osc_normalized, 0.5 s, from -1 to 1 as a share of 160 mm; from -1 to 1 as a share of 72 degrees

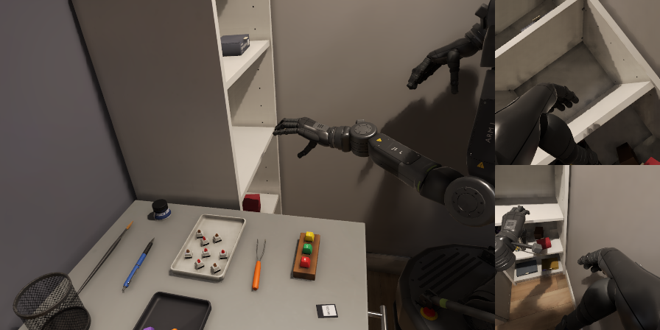R 296 44 479, -12 46 -88, 98 17 -4, 96, tips 15 -12 123, 21 106 124, 4 106 125, -13 107 122, -28 104 102. L 492 386 345, 64 38 -66, -56 -35 -75, 85, tips 15 3 124, 21 -97 125, 4 -97 125, -12 -98 122, -28 -98 106. Camera -248 901 808, 77 -38 -51, -49 -87 -10

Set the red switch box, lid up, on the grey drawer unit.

[0.025, -0.008, -0.442, -0.005, 0.053, 0.000, -1.00, 0.000, 0.000, 0.000, 0.000, 0.000, 0.000, 0.000, 0.000, 0.000, 0.000, 0.000, 0.000, 0.000, 0.000, 0.000, -0.002, 0.002, -0.314, 0.000, 0.000, 0.000, -0.76, 0.000, 0.000, 0.000, 0.000, 0.000, 0.000, 0.000, 0.000, 0.000, 0.000, 0.000, 0.000, 0.000, 0.000, 0.000]
